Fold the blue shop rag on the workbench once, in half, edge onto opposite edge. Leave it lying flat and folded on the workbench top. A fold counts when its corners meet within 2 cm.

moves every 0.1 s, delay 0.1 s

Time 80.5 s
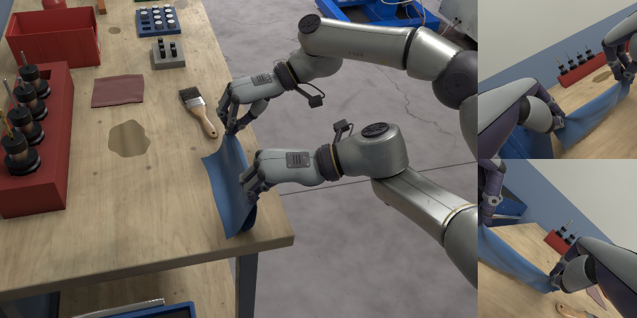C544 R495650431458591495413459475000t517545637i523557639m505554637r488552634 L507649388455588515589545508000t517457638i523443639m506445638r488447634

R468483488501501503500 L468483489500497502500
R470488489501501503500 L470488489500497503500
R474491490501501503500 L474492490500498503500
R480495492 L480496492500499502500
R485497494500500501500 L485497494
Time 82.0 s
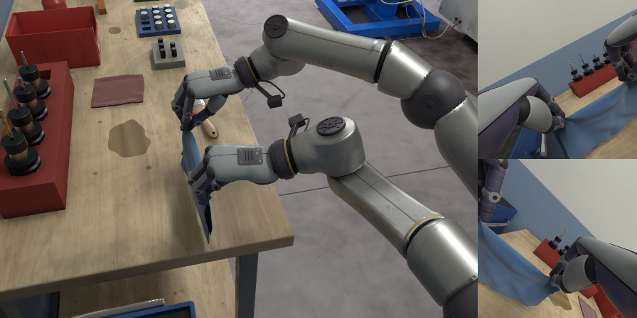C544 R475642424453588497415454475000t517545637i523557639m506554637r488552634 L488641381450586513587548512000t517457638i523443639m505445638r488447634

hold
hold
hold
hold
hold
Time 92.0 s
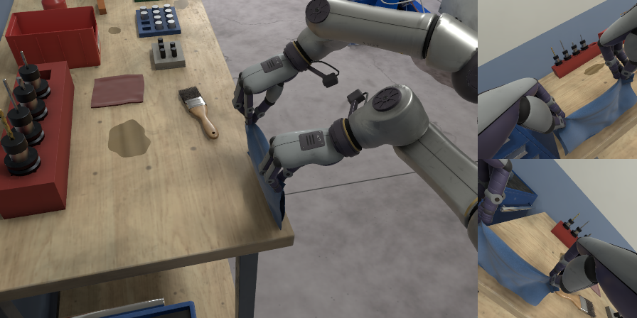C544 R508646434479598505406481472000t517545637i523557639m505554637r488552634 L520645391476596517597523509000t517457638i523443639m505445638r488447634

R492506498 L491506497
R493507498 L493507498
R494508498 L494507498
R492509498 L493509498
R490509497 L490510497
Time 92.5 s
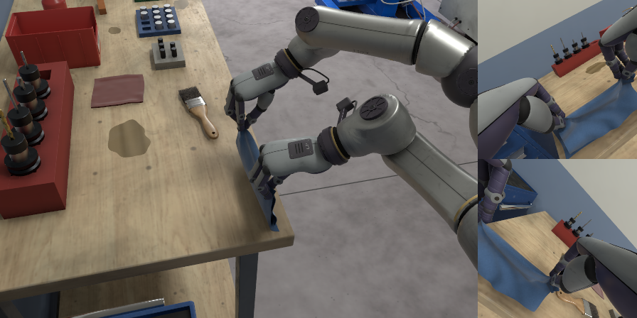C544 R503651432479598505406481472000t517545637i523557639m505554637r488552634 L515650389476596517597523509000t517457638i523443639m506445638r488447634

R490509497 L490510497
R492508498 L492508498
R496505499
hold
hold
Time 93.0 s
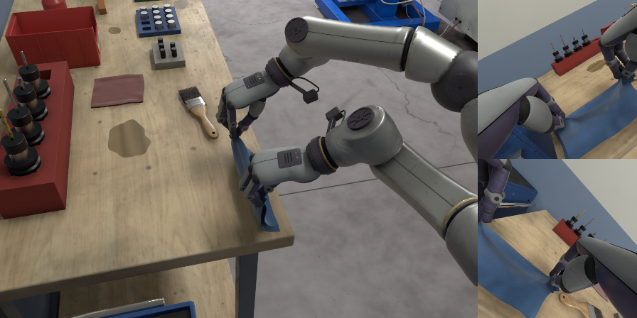C544 R501653431479598505406481473000t517545637i523557639m506554637r488552634 L513652389476596517597523509000t517457638i523443639m505445638r488447634

hold
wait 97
R496504499500500499500 L496504498500500498500
R492508498501500498500 L491508497500500497500
R487513496501500497500 L485514496500501497500
R484516495501500497500 L482517495500501497500
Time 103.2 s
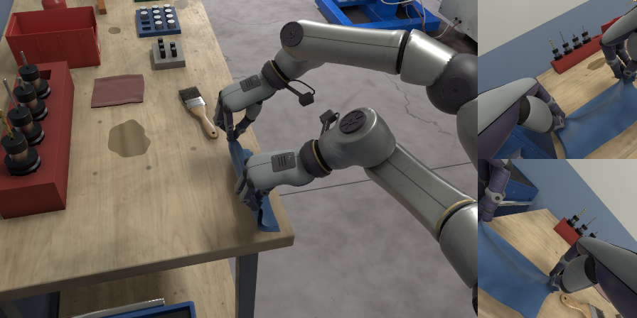C544 R497657430482598506405484472000t517545637i523557639m505554637r488552634 L508657387480596517598519508000t517457638i523443639m505445638r488447634

R481519495501500497500 L478520493500501497500
R481520495501500497500 L479519494501501497500
R483519495501500497500 L480518494501501497500
R486516496501500498500 L483516495501501497500
R489514497501500498500 L486513496500501497500
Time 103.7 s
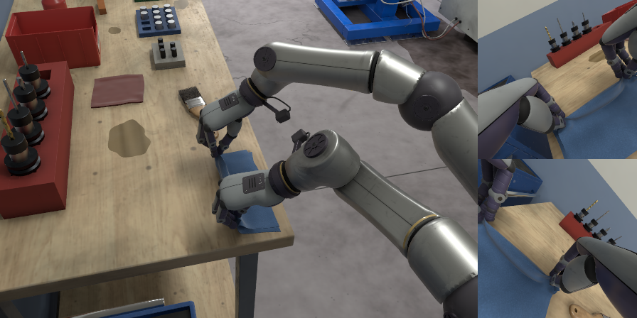C544 R488667428487599507405489472000t517545637i523557639m505554637r488552634 L498666384486597518599513506000t517457638i523443639m505445638r488447634

R491512498501500497500 L489510497500500497500
R493508498501500497500 L492507498500500497500
R496504499501501497500 L496504499500501498500
hold
hold
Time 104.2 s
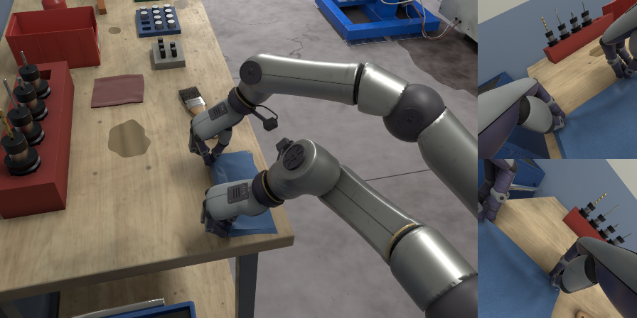C544 R486670427492599508404494473000t517545637i523557639m505554637r488552634 L495669383490598518599509506000t517457638i523443639m505445638r488447634

hold
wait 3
L500500500500500499500
hold
hold
hold
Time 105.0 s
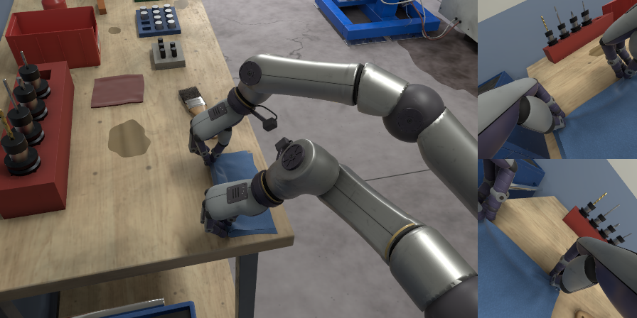C544 R486670427491599508404494473000t517545637i523557639m505554637r488552634 L495669384491598518599508506000t517457638i523443639m505445638r488447634

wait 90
Ri498474487 Li499514495
Rt503526487i499487495m500498497r499507501 L499499500t501486494i500506497m500499498r499494501
R500499500t500499498i501506500m500512501r498519502 L499498500t500504498i501491500m500488499r499487501
R500498500t500481500i502518500m500526503r498520500 L500498500t500517499i502481500m500483500r498476500
R500497500t499476500i502519499m500522501r498521500 L501498500t500521500i502479499m500479500r498482499
R500497500i502519499m500515500r499510498 L500497500m500486500r499491499
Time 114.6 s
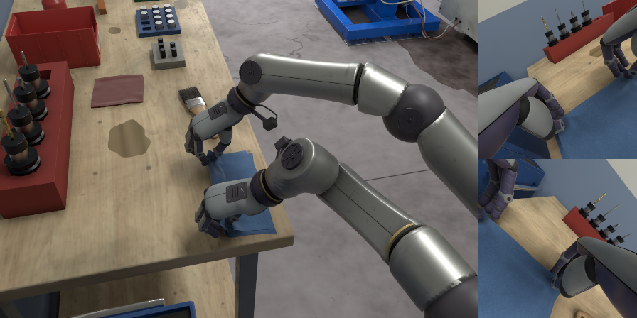C544 R486670427491599508404494473025t517532637i524572639m505575639r486573635 L495668384491598518599508506026t517469637i524427639m505428638r486426635

R500495500t500491500i501507499m500504499r499506499 L500495500t500507500i501494499m500493500r499494499
R500492500t500499500 L500493500t500501500
R502488500500499502500i500498500 L502488501500500502500i500501500
R503484501499499504500 L504484501500500504500r500499500
R506481502498500504500 L506481502500500505500
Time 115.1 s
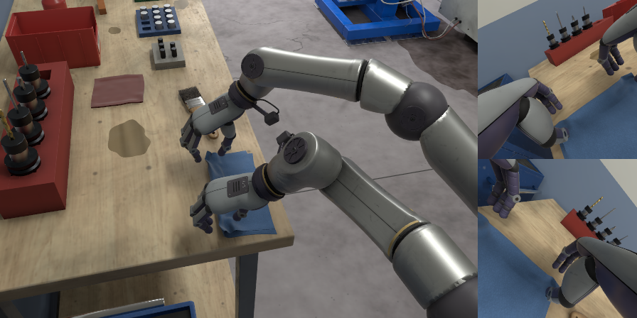C544 R486664427488599508404491472039t516524637i525579638m506579638r486579634 L496663384488598518599511506038t517476637i525421638m506421638r486420634

R507483502498500504500 L506482502500500505500
R507485502499500505500 L507486502500500505500
R506490502499500504500 L506490501500500504500
R504494501 L505495501
L502498501
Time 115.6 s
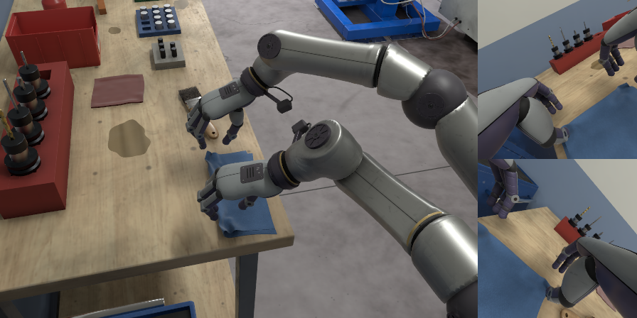C544 R489657428482598506405484472038t516524637i525578638m506579638r486579634 L499656385481596518598519506038t517476637i525422638m505421638r486420634

hold
hold
R502509502499500496500 L502509499500500498500
R504518504498500492500 L505518498500500495500
R504523505498500490500 L506522497500500493500
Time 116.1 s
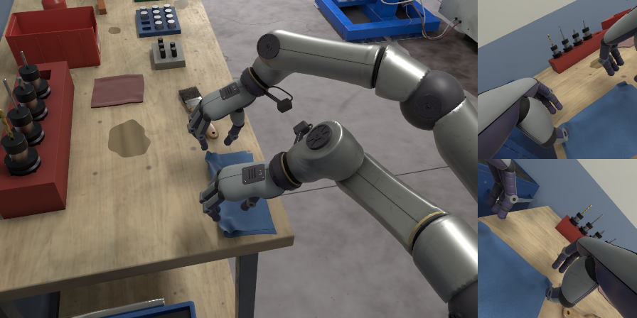C544 R490661429488599504404489472038t516524637i525578638m506579638r486579634 L500660384484597518599515506038t517476637i525422638m506421638r486420634

R504522505499500490500 L506521498500500493500
R502521503499500493500 L504520499
R500517501 L502517500
R500512500 L500512500
R500508500 L500508499
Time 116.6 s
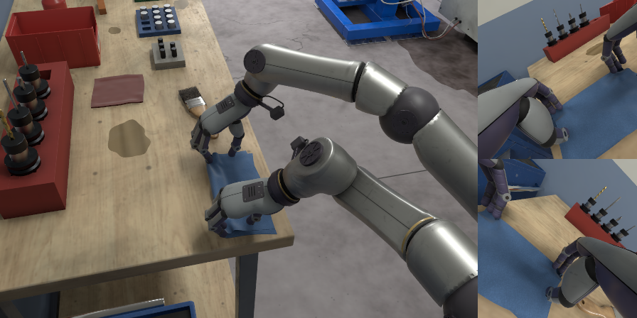C544 R492671430498600503404498472038t516524637i525578638m506579638r486579634 L502670384490598518599509506038t517476637i525422638m505421638r486420634

R500505500 L500506499
R500504500
L499503500500500499500
hold
L500503500
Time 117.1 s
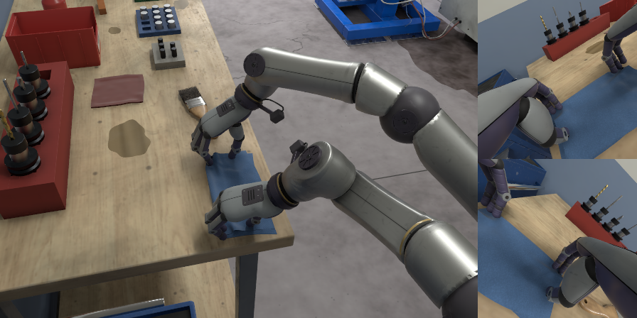C544 R492672430498600503404498473038t516524636i525578638m506579638r486579634 L502670384491598519600508505038t517476637i525422638m506421638r486420634

Rt500500501i500501500 Lt499501500
Rt500497501i500504500m500502500r500503500 Lt499503500i500497500m500498500r500498500
R501503500500499499500t500493501i501508500m500505500r499506500 L498503500t499511500i501492500m500492500r499492500
R501503500501499498500t500492500i501508499 L497503500t499515500i501490500m500490500r499490500
R502503501t500491500i501506499r500503500 L497503500t498515500
R503503501500500499500t500492500 L497503500t498513500
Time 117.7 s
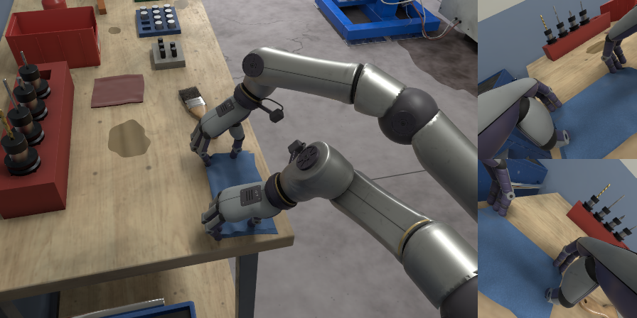C544 R493672430499600504404501472048t517520637i526585637m505584638r485585634 L501670384491598519600508506058t517486637i526412638m506411638r485411634

L497503500r500499500
L497504500
L497504501
Ri500501501 Lt498502500
L499504500t498500500
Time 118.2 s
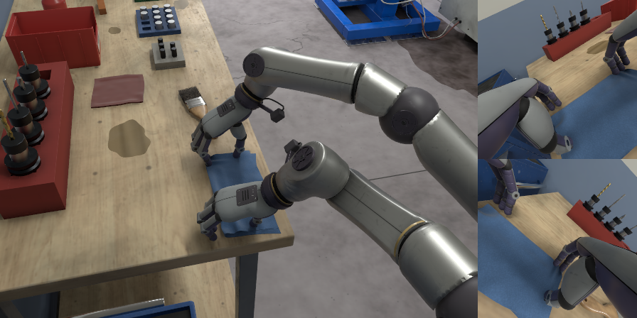C544 R493672431500600504404501472051t517517637i526586637m506585638r485585634 L500670384491598519600508506065t516492637i526411638m506411638r485411634

R501503500t500503500i500500501m500499500r500495500 Lt498498500
Rt500509499i500497500m500497499 Lt498497500
Rt501514498i500494499m500496499 Lt498496500
Rt501511498r500498500 Lt498495500
Rt500505500i500496500m500497500r500498500 Lt498494500
